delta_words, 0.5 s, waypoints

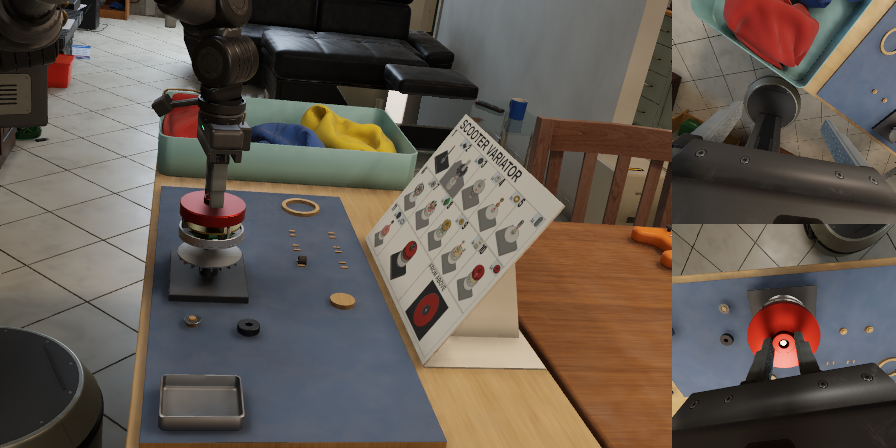R -124 464 1116, 0 100 0, -32 0 95, 29. L -319 299 1624, 0 100 0, 52 0 -85, 110. Base. Camera 623, 5 40 92, 99 -13 0

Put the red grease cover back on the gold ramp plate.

R down 6 close 5 L right 0 B500500500
